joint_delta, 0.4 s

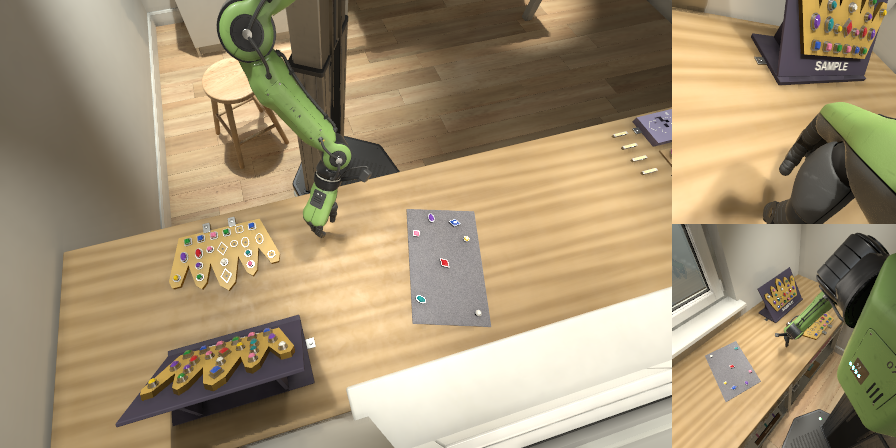R joints -47 40 86 -51 135, 75 -514 75, 12 6 -99, -27 -96 -9, 17, tips 15 24 125, 15 70 125, 6 43 74, -10 40 66. Torso joints 915. Base. Camera 202 -855 882, -12 40 -91, 96 29 0

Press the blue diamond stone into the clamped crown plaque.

R564504553484340499t500500500i500500500m500500501r500500500 B500500500
